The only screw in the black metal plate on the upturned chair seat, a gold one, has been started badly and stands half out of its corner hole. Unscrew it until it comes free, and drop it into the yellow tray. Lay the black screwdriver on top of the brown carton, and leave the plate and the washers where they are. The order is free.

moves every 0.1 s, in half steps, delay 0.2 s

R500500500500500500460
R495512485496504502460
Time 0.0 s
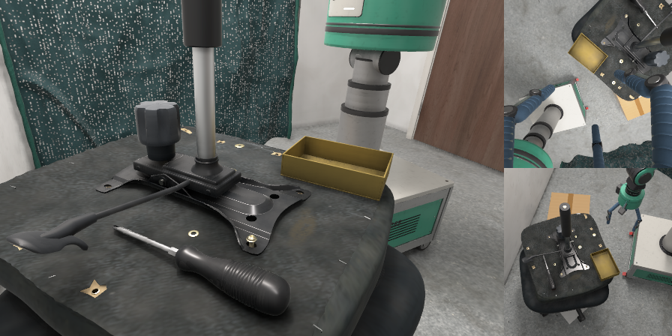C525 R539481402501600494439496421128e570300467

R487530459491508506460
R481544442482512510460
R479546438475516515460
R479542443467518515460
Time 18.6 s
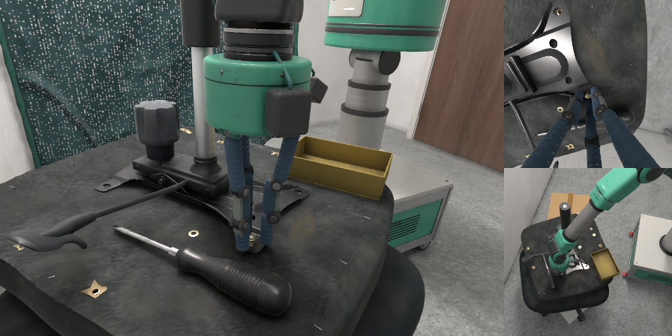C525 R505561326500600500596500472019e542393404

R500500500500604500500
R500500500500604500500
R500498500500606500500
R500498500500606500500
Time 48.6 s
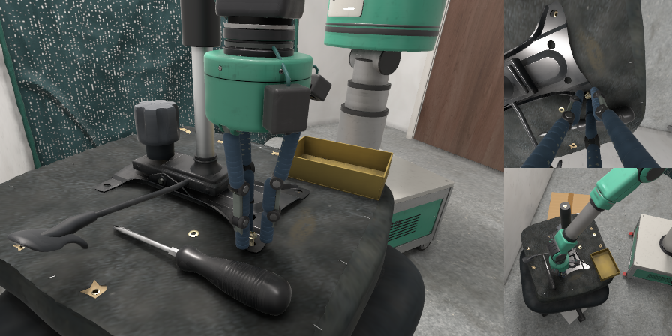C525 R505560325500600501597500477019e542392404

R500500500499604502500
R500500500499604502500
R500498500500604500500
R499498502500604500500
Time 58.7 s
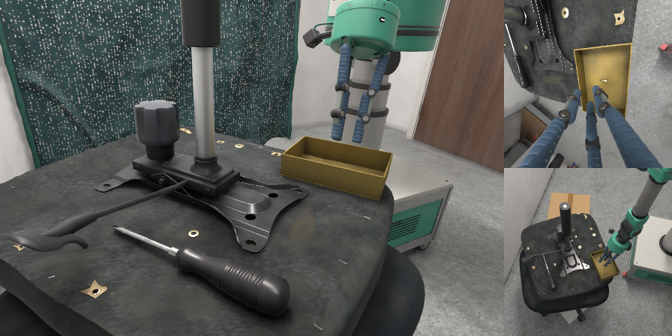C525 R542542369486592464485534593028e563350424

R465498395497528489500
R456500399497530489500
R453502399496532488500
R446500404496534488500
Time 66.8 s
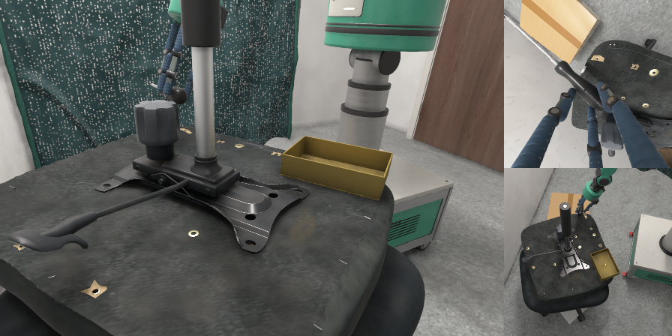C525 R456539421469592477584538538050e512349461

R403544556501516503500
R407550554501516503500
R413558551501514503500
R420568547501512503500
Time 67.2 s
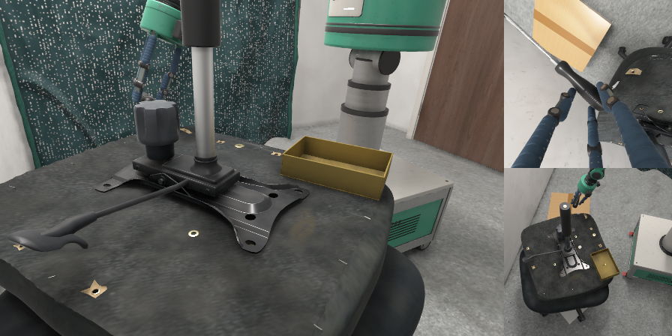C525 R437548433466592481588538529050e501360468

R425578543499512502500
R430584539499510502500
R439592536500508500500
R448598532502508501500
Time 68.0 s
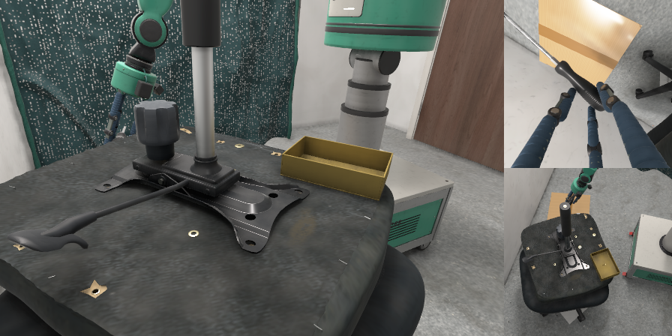C525 R412584448465593486591537517050e483397476

R469612512
R473612510501502498500
R473612507501502498500
R474612505
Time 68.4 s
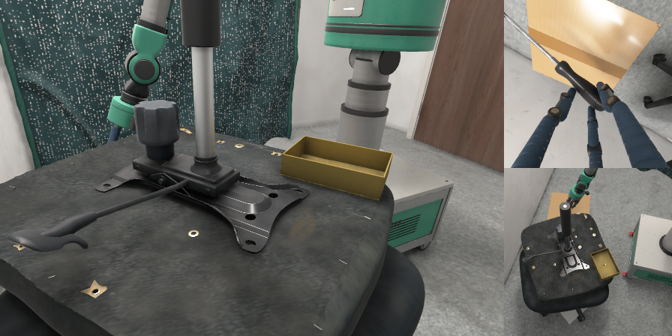C525 R406608451466593487592536516050e480422478

R475608503499502502500e540642522
R477598500
R479582497e554630523
R480568495499500502500
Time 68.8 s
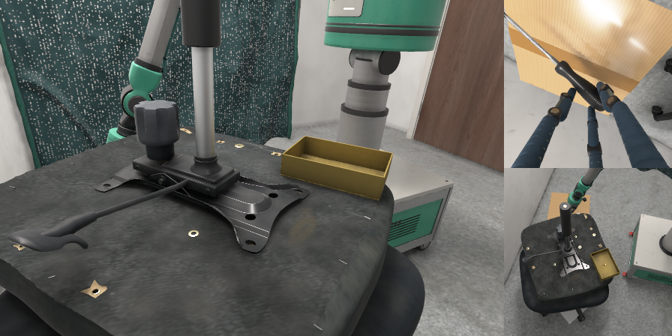C525 R401629452467594488593534515050e485449481

R489536496
hold
hold
hold
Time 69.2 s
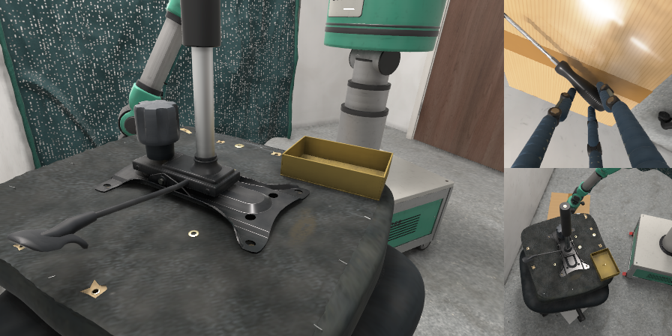C525 R398639451466593488593535514050e489463483

hold
hold
R492516498
R487532494
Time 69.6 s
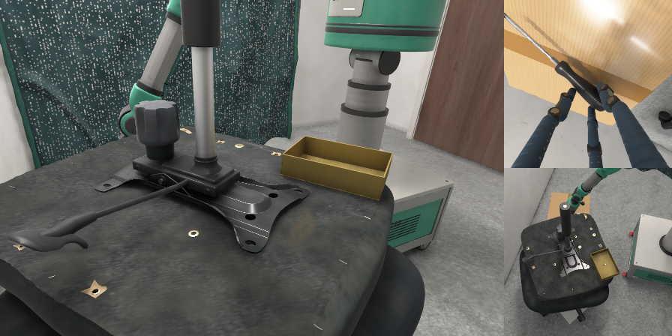C525 R398639451466593488592535514050e489463483

R485540493
R485534493
R489528498
R494524499499500502515
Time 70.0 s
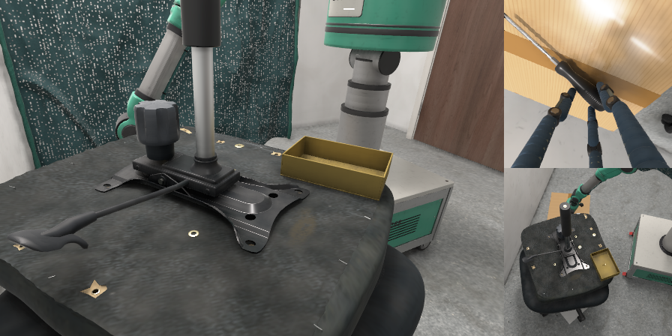C525 R395646450467594488593535514050e492474484

R497512498499500502514
hold
R502504501
hold
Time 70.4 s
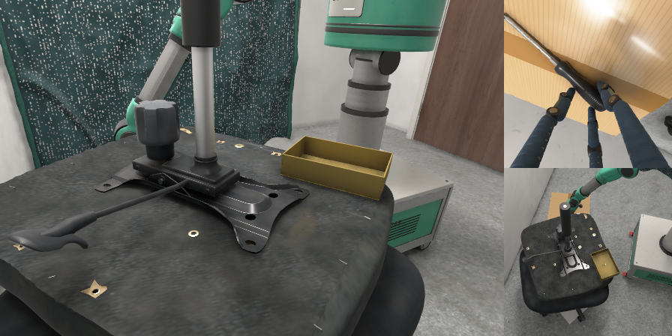C525 R394649449467593488593535514065e493479485

hold
hold
hold
R507482504
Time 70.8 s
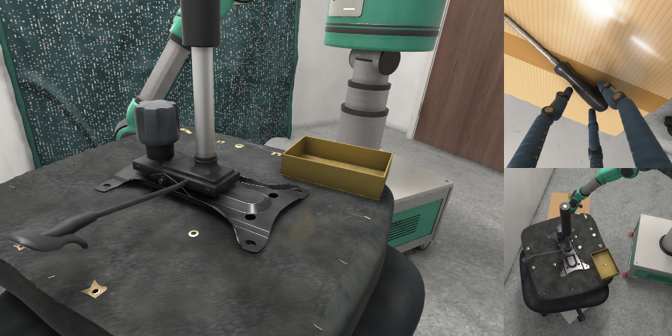C525 R395649450467593488593535514063e493479485

R515460507502500501540
R517438506502500501540
R525430508500500500540
R529418510500500500540e449368483
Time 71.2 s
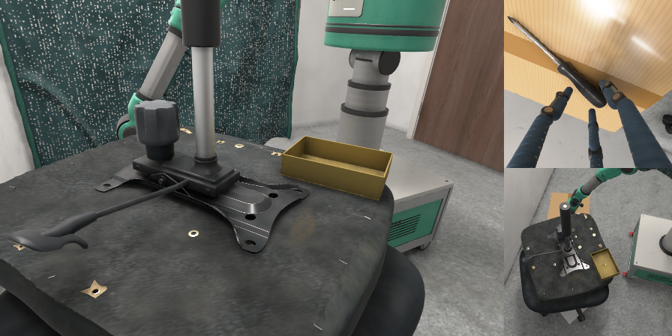C525 R397642450466593488592536515064e490467483

R532410512501500498540
R529412510501500498538
R529424510
R517454506
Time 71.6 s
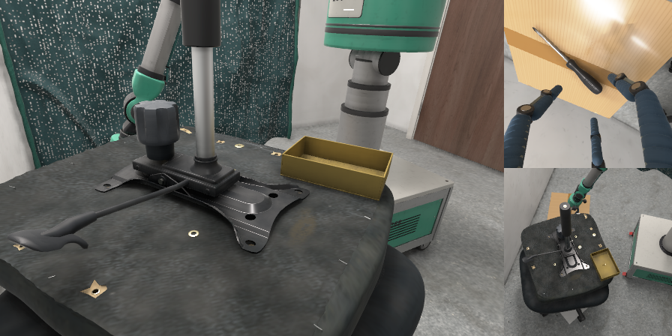C525 R403625453465593488592536514106e483442481

R508482502
Re495494497
R500498500501500498500
Re491496495
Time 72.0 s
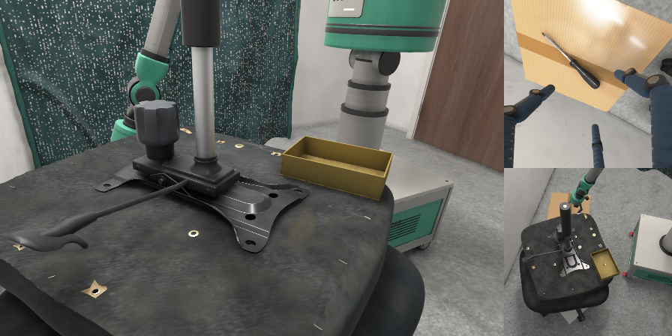C525 R405619454466593488592536514127e483435481

hold
R500500500
hold
hold
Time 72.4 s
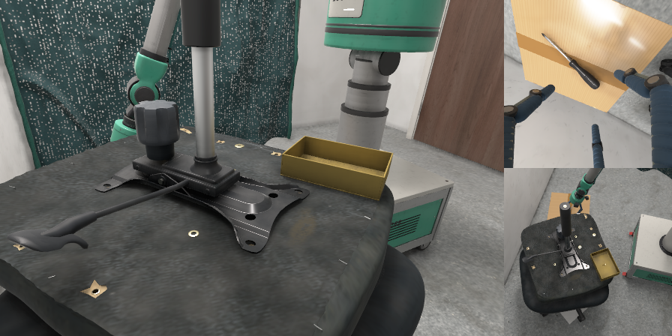C525 R406619454466593488592535515128e483435481

hold
hold
hold
R498498499
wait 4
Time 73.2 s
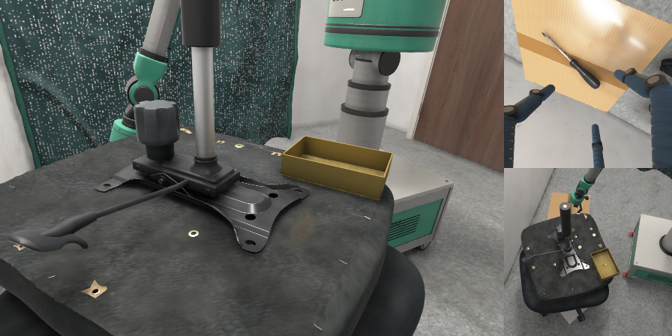C525 R405619453466593488592535515128e483435481

hold
hold
hold
hold
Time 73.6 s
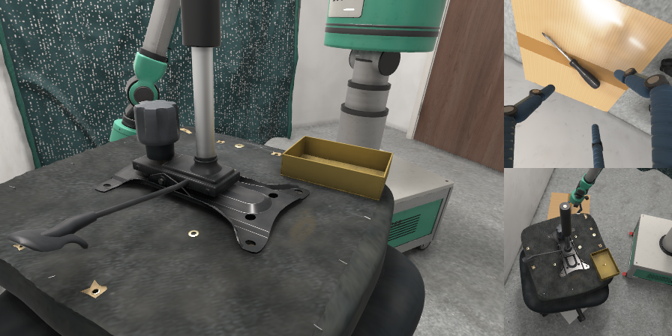C525 R405619453466593488592535515127e483435481

hold
hold
hold
hold
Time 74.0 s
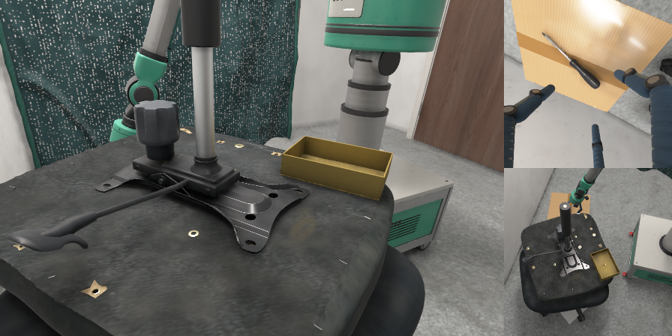C525 R405619453466593488592535515127e483435481

done
